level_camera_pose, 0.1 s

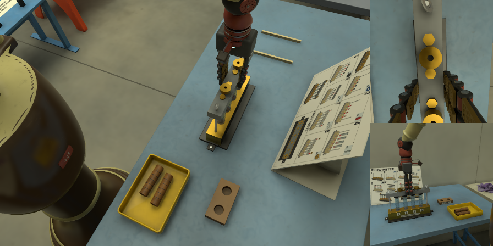R 95 668 549, 1 100 0, -90 1 44, 39. Camera 1668, -6 86 52, 100 7 0
R524667387501600500410501544039

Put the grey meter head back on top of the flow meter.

R524666387501600500410500544030
